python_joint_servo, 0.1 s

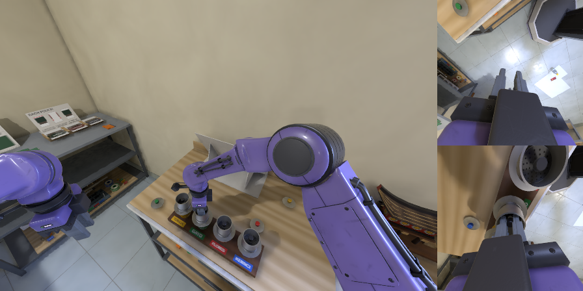R joints 131 -9 31 90 -10 -53 157, 490 -8 140, 0 0 -100, -99 12 0, 14. L joints 154 72 43 125 -31 -114 1, 391 298 303, 0 0 -100, -99 -14 0, 21. Torso joints 759. Base. Camera 136 -15 712, 80 -14 -58, -18 -98 0
right.servo_j([2.287, -0.163, 0.543, 1.565, -0.181, -0.933, 2.732])
right.gripper.move(0.014)
left.servo_j([2.680, 1.261, 0.751, 2.174, -0.537, -1.991, 0.024])
left.gripper.move(0.021)
torso.move(0.759)
base.move(0.000, 0.000, 0.000)

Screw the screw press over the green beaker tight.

right.servo_j([2.307, -0.198, 0.510, 1.566, -0.114, -0.913, 2.863])
right.gripper.move(0.006)
left.servo_j([2.679, 1.259, 0.752, 2.172, -0.536, -1.990, 0.023])
